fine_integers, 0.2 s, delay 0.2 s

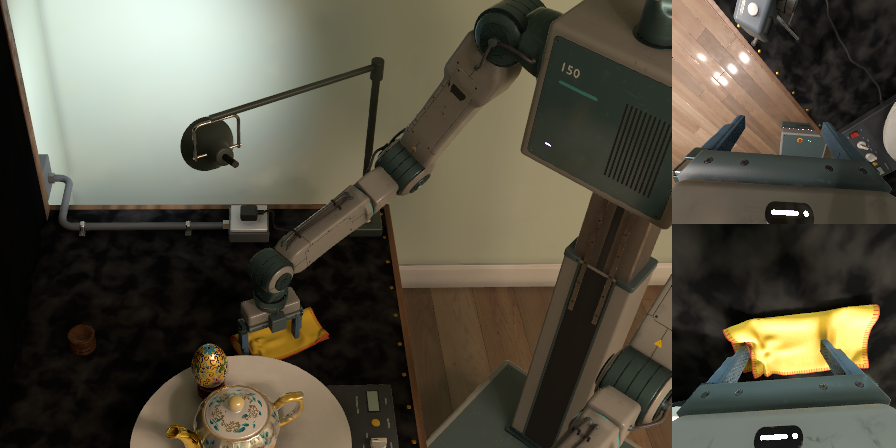R 462 -438 14, 0 0 -100, -93 38 0, 103. L 723 240 237, 0 0 -100, 0 -100 0, 110. Camera 1374 432 1543, -57 -45 -69, -66 75 6
46157,-43790,1374,17546,-26028,-54,10300,72341,24006,23668,-31409,-17,20,11000

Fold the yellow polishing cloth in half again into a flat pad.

46339,-43967,2030,17537,-26034,-65,10343,72393,23960,23645,-31405,-18,12,11000
